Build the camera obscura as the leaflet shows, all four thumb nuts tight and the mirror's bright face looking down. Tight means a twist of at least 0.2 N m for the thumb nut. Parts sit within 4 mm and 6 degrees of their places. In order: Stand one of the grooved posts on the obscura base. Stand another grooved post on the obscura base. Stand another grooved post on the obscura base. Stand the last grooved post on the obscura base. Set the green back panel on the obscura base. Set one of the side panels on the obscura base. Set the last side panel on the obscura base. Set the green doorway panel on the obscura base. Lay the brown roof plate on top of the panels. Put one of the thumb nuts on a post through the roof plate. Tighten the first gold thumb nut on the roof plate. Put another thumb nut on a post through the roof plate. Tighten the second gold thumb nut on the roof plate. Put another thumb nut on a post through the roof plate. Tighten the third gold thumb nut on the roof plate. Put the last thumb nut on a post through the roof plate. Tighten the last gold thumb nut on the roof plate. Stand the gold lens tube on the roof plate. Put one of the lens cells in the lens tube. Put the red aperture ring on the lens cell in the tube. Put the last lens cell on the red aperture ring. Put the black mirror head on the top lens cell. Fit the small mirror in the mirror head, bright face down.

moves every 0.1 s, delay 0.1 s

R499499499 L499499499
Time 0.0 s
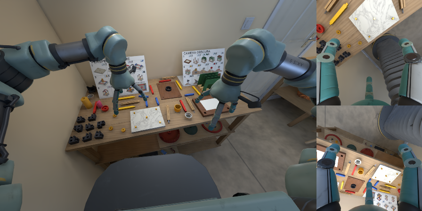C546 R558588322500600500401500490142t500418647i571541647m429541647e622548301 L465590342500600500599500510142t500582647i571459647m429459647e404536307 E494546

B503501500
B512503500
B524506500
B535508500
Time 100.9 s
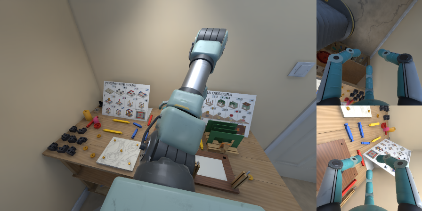C535 R510611390421559515471442576042t500471647i525514647m475515647e544513352 L381614207500600500436500423049t500533647i528484646m472484647e403565141 E420535

R522505532498512488500
R530512542496517483500
R535517549495522480500
R537521551494524478500
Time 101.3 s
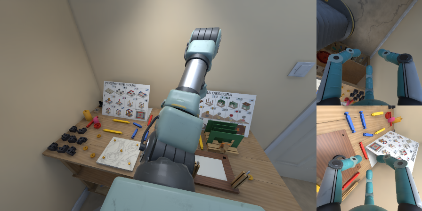C535 R514612397427566520472445579042t500471647i525514647m475515647e539513354 L381614207500600500436500423049t500533647i528484646m472484647e403565141 E420535

R537524551493525477500
R538526550493526477500
R537529549492527477500
R536531548492527477500
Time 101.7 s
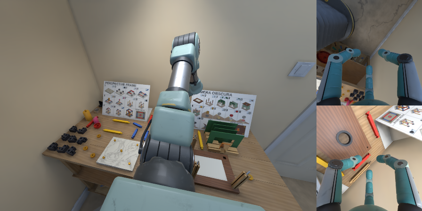C535 R526620414452582530482457589042t500471647i525514647m475515647e526518362 L381614207500600500436500423049t500533647i528484646m472484647e403565141 E420535

R533533546492527479500
R530534544492526481500
R526532539493524484500
R523528533494520487500
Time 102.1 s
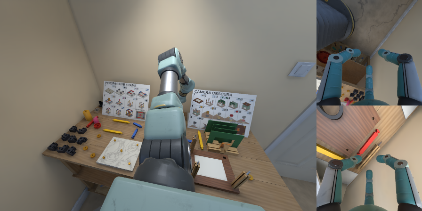C535 R538631430483594531500469595042t500471647i525514647m475515647e514533370 L381614207500600500436500423049t500533647i528484646m472484647e403565141 E420535

R518521524496515491500
R513515516497510495500
R508509509
R504505504499503498500
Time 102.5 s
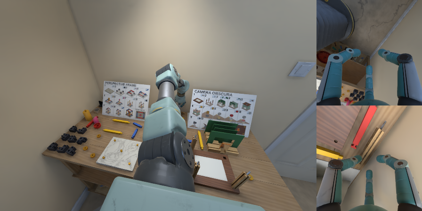C535 R546641440503597525518475595042t500471647i525514647m475515647e513548373 L381614207500600500436500423049t500533647i528484646m472484647e403565140 E420535

hold
R501500500
hold
hold
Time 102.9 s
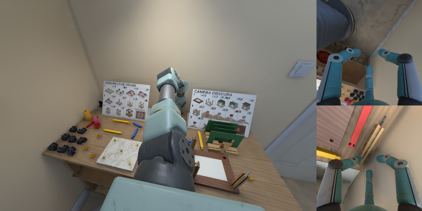C535 R547642442505597524520476595042t500471647i525514647m475515647e514552374 L381614207500600500436500423049t500533647i528484646m472484647e403565141 E420535

hold
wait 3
R500497498
hold
hold
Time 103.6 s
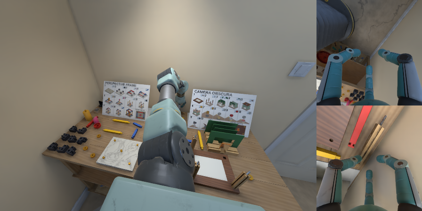C535 R547642442505597524520476595042t500471647i525514647m475515647e514552374 L381614207500600500436500423049t500533647i528484646m472484647e403565141 E420535

hold
hold
R503507499498500501500
R504516500495501502500
R505524500
